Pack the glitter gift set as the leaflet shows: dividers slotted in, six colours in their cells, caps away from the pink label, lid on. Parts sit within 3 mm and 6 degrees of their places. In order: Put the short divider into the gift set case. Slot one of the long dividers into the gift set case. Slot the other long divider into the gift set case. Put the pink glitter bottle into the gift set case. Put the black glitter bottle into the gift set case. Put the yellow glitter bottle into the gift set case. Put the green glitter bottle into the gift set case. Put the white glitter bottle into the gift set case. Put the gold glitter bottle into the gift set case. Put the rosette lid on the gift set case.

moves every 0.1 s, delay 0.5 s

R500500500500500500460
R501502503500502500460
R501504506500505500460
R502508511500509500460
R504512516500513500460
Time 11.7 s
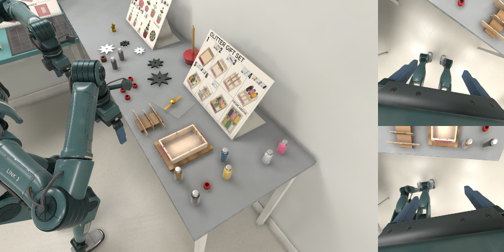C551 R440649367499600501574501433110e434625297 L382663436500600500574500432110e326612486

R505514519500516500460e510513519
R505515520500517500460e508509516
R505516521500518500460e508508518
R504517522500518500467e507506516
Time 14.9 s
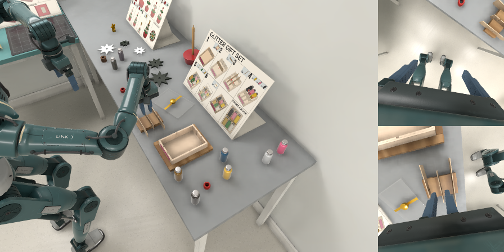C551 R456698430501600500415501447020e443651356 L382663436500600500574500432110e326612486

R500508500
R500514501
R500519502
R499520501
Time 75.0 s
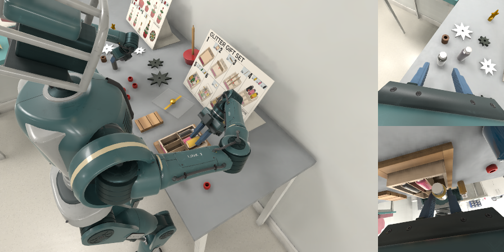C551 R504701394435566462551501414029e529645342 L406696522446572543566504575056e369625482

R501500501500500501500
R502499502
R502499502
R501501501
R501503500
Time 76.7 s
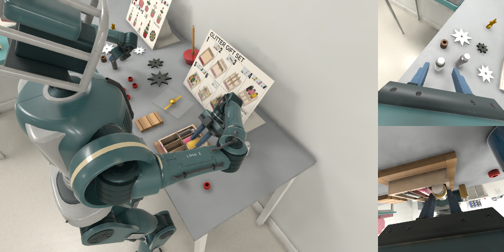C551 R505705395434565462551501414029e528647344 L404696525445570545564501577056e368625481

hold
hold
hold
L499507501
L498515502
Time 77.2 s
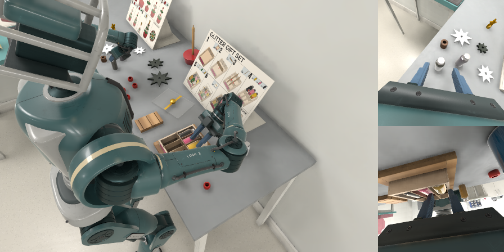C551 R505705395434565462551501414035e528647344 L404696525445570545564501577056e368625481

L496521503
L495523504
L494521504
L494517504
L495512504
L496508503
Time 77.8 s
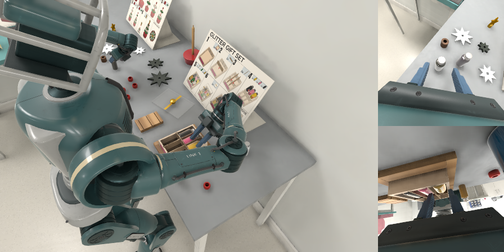C551 R505705395434565462551501414035e528647344 L403699525445570545563501577056e370625482

L497504502
L498502501
hold
hold
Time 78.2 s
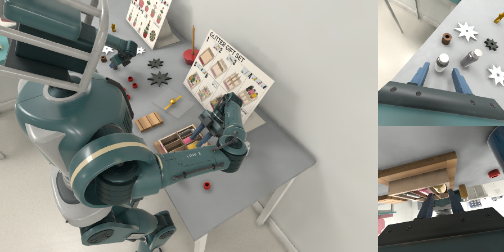C551 R505705395434565462551501414035e528647344 L401708527445570545563501577056e373626483

hold
L499500501
L498500502500499499468
L498500501
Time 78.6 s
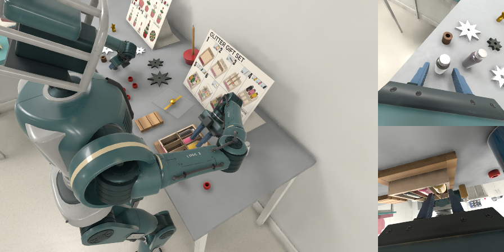C551 R505705395434565462551501414035e528647344 L399711528445570545563501577056e373626483

L499500500500500500500
hold
hold
hold
hold
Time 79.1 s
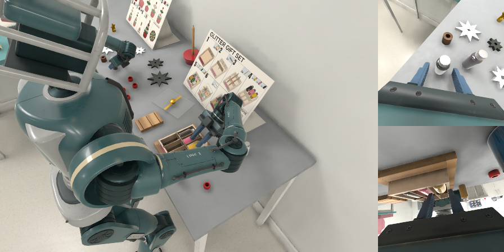C551 R505705395434565462551501414035e528647344 L399711528445571544563500578055e373626483

hold
R501495500 L502496497499501500500
R502489500501500498521 L505492494498502500500
R507486499502501495500 L510490487495504500500
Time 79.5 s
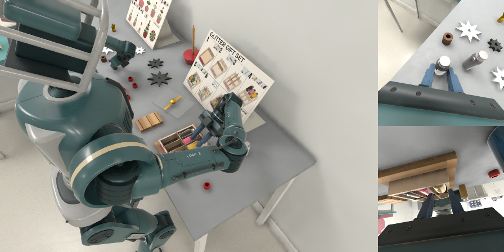C551 R505705395434565462551501414035e528647344 L399711528445571544563500578029e372626483

R512486498503502492500 L516491479492506501500
R517489499504502489500 L520494471490509501500
R522492499505503486500 L522496465487510501500
R523493498506503484500 L523498463486511501500
R523493497506503484500 L524499463486511501500
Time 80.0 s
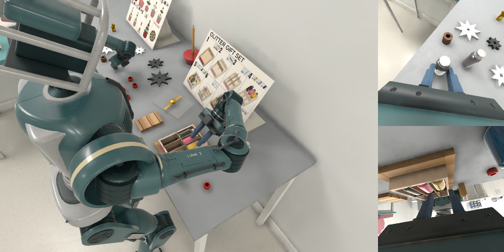C551 R505702395436567463551501414041e528646343 L400708526446572544565502576029e371626483

R523494498506503484500 L524499463486511501500
R524494499506503484500 L523499463486511501500
R524493498506503484500 L523499464486511501500
R524492497506503484500 L523499464486511501500
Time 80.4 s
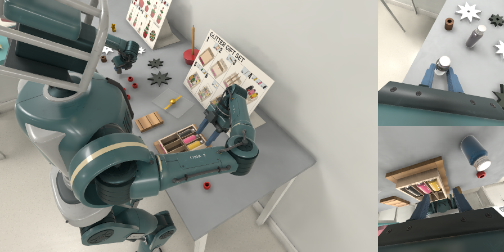C551 R514697394448580470547498412056e533639337 L409706513451578538575516565029e371626483

R524493497506503484500e504484484 L523499465486511501500
R524494498506503484500 L523499465486511501500
R524495498507503484500 L523498464486511501500
R524497498506503484500 L523497463486511501500
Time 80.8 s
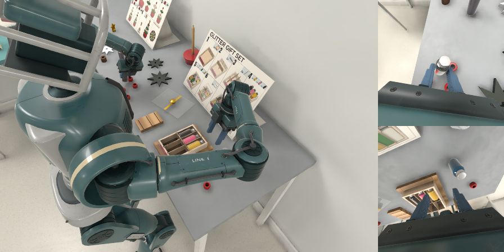C551 R525694393469593480542495409056e536633330 L420706496455585529584529546029e376625485

R525499497506503484500 L524497463486511501500
R525500497506502484500 L524497463486511501500
R524500497506503484500 L523497464486511501500
R524500498506503483500 L523496464486511501500e531498501
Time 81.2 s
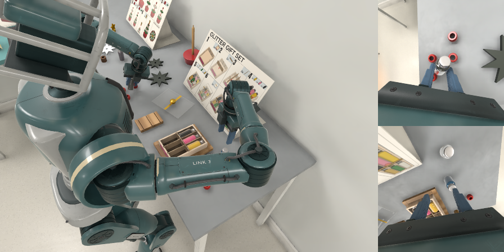C551 R535691392493599491536494407056e538626323 L430705480458589518590538523029e386625487

R524500497506503483500 L523496465486511501500
R524499497506503484500 L523497465486511501500
R524499497506503484500 L522498464486511500500
R523499498506503484500 L522498463486511500500
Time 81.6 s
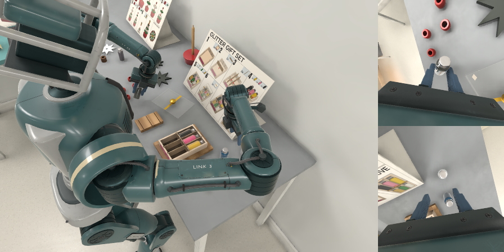C551 R547691391517598499531494405056e538623317 L441704463458591506591542499029e399626489

R521499497506503485500 L522498463486511501500
R519498498505502487500 L521498463486511501500
R514499498504501490500 L521497463486511501500
R509500498503501493500 L520497463486511501500e531507487
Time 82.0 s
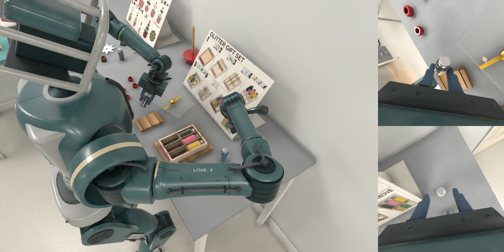C551 R557690390542591507525496403056e538623312 L451703446457590494588540474029e413627488

R505500499 L521497463486511501500
L522496464486511501500
L522495464486511500500
L522496464486511500500
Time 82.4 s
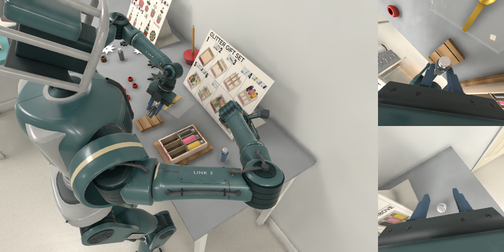C551 R566689389560579512521499402056e538624310 L461702429453587483580534451029e428630485

L521496464486511501500
L520496465486511501500
L519499469488509500500
L517502475491507500500e520507477
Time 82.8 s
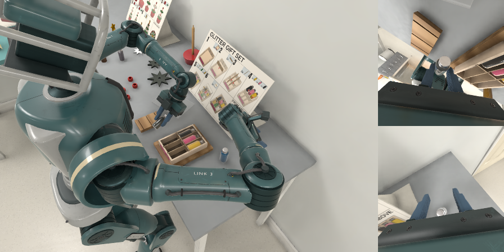C551 R568689388564576513520500402056e538625309 L470700413448581473570522432029e442635477

L511505483494505500500
L506507491497503500500
L502507496498501500500
L500506500
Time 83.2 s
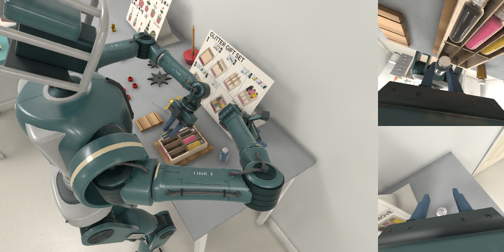C551 R568689388564576513520500402056e538625309 L479698397442574466556507418029e455641466

L499504500
L500502500
hold
hold
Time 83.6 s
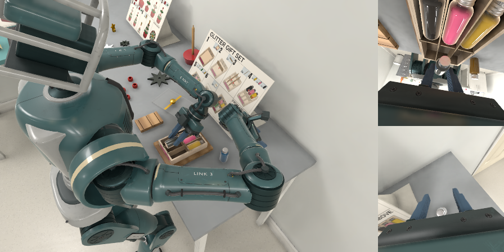C551 R568689388564576513520500402056e538625309 L483700390439571464551500414029e461644458

hold
L499501500
L499503500
L499504500501500500500
L500505500
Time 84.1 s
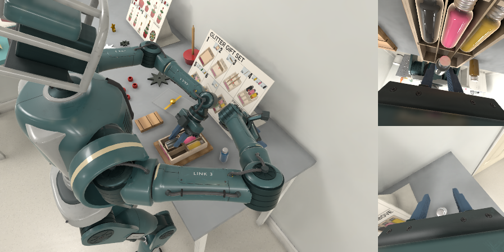C551 R568689388564576513520500402056e538625309 L483702390439571464551500414029e461645458

L500505500
L499505499
L499505499
L500504500
hold
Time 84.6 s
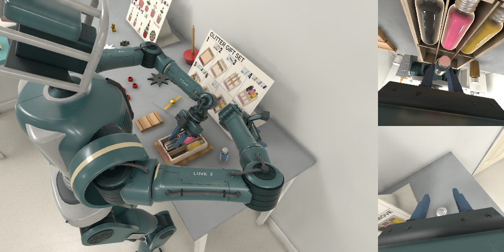C551 R568689388564576513520500402056e538625309 L483703390439571465551500414029e461646458

L500501500
hold
hold
hold
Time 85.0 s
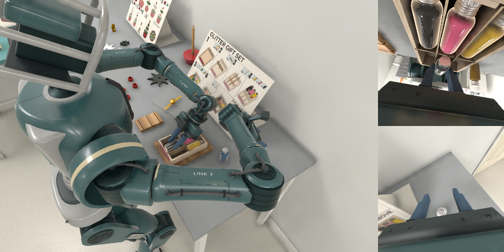C551 R568689388564576513520500402056e538625309 L483705390439571465551501414029e461647457

L500500500500500500515
L500500500500500500506
hold
hold
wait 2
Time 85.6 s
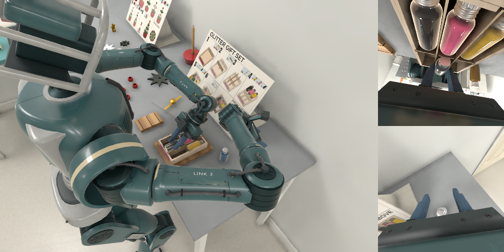C551 R568689388564576513520500402056e538625309 L483706390439571465551501414029e461647457

R493498500 L499495501
R485497501 L498489504500500499500
R477498502 L494485511501500498500
R472503501 L489485519502500497500
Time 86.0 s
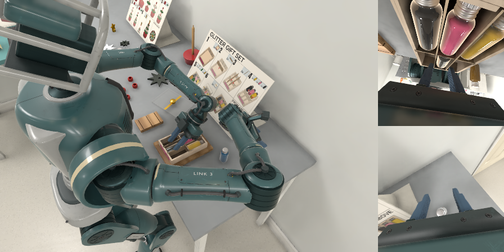C551 R568689388564576513520500402056e538625309 L483706390439571465551501414035e461647457

R471510501500500499500 L483486527503500495500
R474515501 L480488533503500494500
R481514501 L479490537503500494500
R488511500 L479490539504501494500e466482528
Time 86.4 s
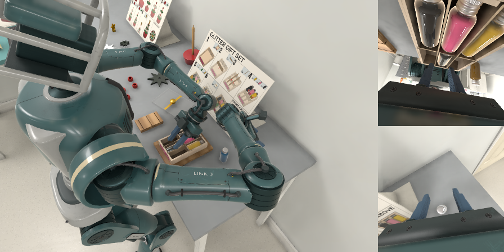C551 R565689388564576513520500402056e538625309 L482703390440572465551500414035e460646459

R495506500 L478491539504501494500e463482526
L478491538504500494500e461484523
L478490539504500494500
L478490539504500494500
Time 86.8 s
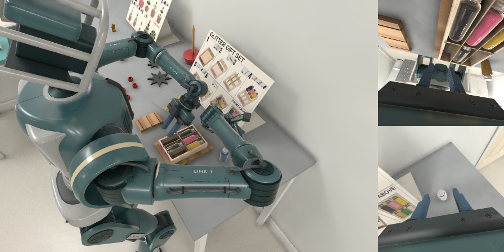C551 R553692389565575513520500402056e538628313 L476697402445577468551500414035e451640470

L480490537504500494500
L482492533504501495500
L487494525503501496500
L491497516
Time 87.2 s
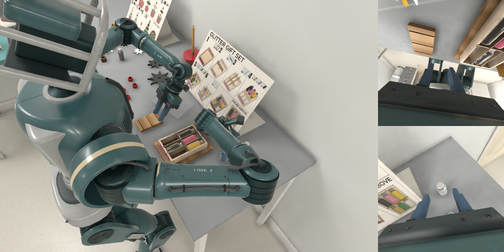C551 R550695389564575513520500402056e538629314 L466693419454584472551500414035e434633482

L495499508501500499500
hold
hold
hold
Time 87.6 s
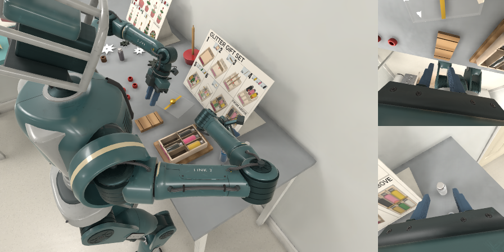C551 R550695389564575513520500402056e538629314 L457689436462590477551500414035e415628488

R502506500
R505513500
R508520501500501500500
R510523501
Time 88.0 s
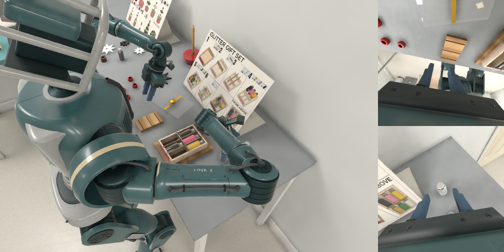C551 R550695389564575513520500402056e538629314 L455688440464591479550500414035e409627489

R510521501500500501500
R509516501
R507511501
R505507501
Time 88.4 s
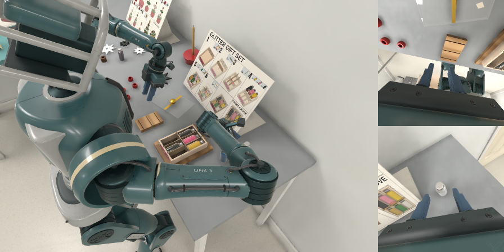C551 R551699389564575513520500402056e538631314 L455688440464591479550500414035e410627489

R503504501
R501502500
R501501500
hold
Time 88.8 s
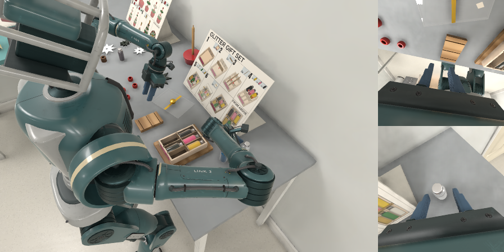C551 R556708389564576512519500402056e537635315 L455688440464591479550500414035e410627489

hold
hold
R500500500
R501501500500500499468
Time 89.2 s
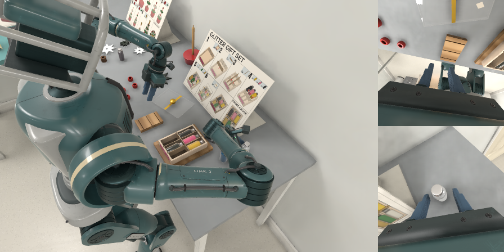C551 R557709390564576513519500402056e537636316 L455688440464591479550500414035e410627489

hold
hold
hold
hold
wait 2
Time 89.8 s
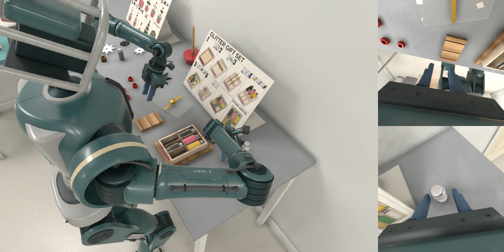C551 R557710390564575513519500402049e537636316 L455688440464591479550500414035e410627489

hold
R498493500500500501500
R496486500499500503500
R491478500498499506500
R485472500496498510500
R480468500495498513500
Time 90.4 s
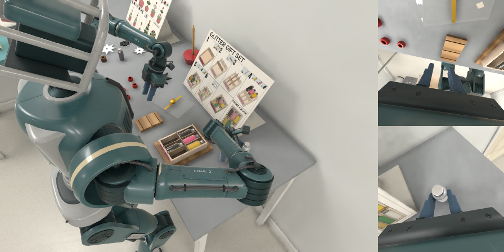C551 R557710390565575513519500402029e537636316 L455688440464591479550500414035e410627489

R477467501494497515500
R475469500494497516500
R475472499493497517500
R475481498493497517500e500486504 Le501500500
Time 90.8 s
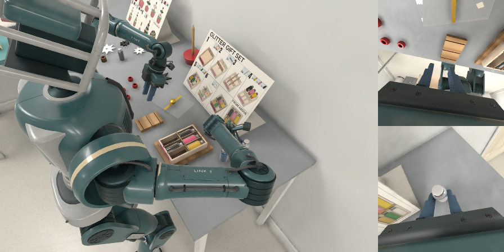C551 R555704390561579512520499402029e538633315 L455688440464591479550500414035e410627489

R475491499494497517500
R474500499494497517500
R473507499494497517500
R474510498494497516500
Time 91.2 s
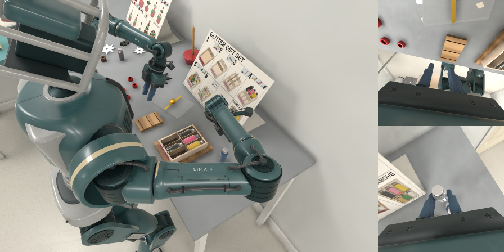C551 R545690390542591507525496403029e538624314 L455688440464591479550500414035e410627489

R474510497494497516500
R474509498494497517500
R474509499493497517500
R475509499493497516500
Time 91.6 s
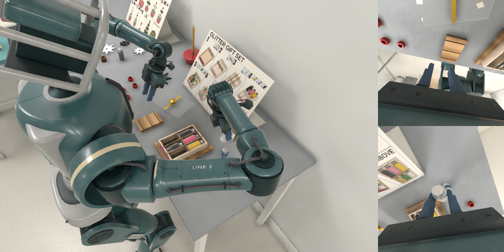C551 R534685389517599500531494405029e538621316 L455688440464591479550500414035e410627489

R475508498494497516500
R474507498494497517500
R473506498494497517500
R472505497494497516500
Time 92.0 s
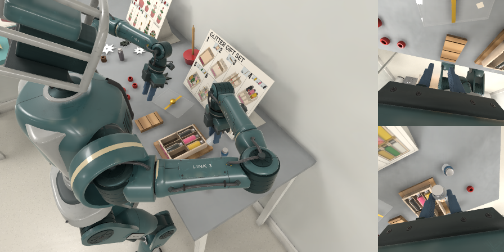C551 R522690388491599491537494407029e538625319 L455688440464591479550500414035e410627489

R472503496494497516500
R472502496494497516500
R472502496494497516500
R475504496495497514500
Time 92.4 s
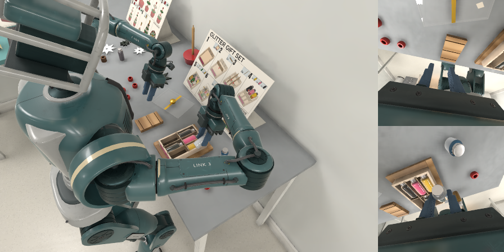C551 R510693388467592480543495410029e537632324 L455688440464591479550500414035e410627489

R480506497496498511500
R488508497497499508500e496509505
R493509498498499504500
R497508500
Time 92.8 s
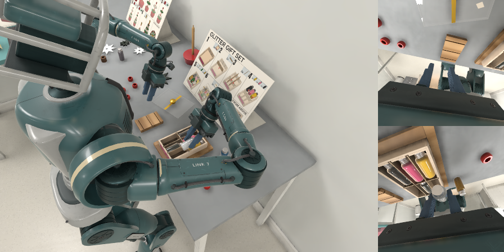C551 R497695386447579470548498412029e535639328 L455688440464591479550500414035e410627489

R500507500500500500500
R501504500
hold
R500501500
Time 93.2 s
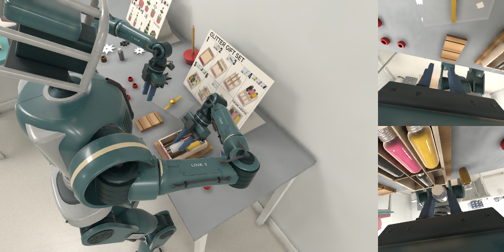C551 R488698385435566463551501414029e533645331 L455688440464591479550500414035e410627489

hold
R500500500
hold
hold
